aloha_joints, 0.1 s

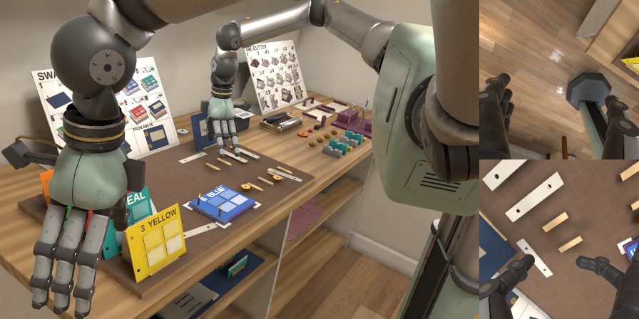R joints 111 58 -128 102 -69 8 7, 497 -385 93, -2 0 -100, -56 83 1, 55, tips 0 -44 142, 23 103 129, 0 29 132, -23 103 129. L joints -25 140 13 107 -54 36 -134, 494 403 269, 0 0 -100, 0 -100 0, 126, tips 0 76 145, 23 -74 147, 0 -74 147, -23 -74 147. Torso joints 732. Base. Camera 307 786 610, 9 -90 -43, -98 -16 14
[-0.434, 2.452, 0.222, 1.867, -0.942, 0.626, -2.332, 1.00, 0.000, 0.076, 0.145, 0.023, -0.074, 0.147, 0.000, -0.074, 0.147, -0.023, -0.074, 0.147, 1.944, 1.013, -2.240, 1.775, -1.201, 0.134, 0.126, 0.44, 0.000, -0.044, 0.142, 0.023, 0.103, 0.129, 0.000, 0.029, 0.132, -0.023, 0.103, 0.129, 0.732, 0.000, 0.000, 0.000]

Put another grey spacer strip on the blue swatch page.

[-0.435, 2.451, 0.222, 1.867, -0.941, 0.626, -2.331, 1.00, 0.000, 0.076, 0.145, 0.023, -0.074, 0.147, 0.000, -0.074, 0.147, -0.023, -0.074, 0.147, 1.857, 0.967, -2.203, 1.644, -1.170, 0.142, -0.148, 0.31, 0.000, -0.034, 0.130, 0.023, 0.102, 0.130, 0.000, 0.023, 0.130, -0.023, 0.103, 0.130, 0.733, 0.000, 0.000, 0.000]
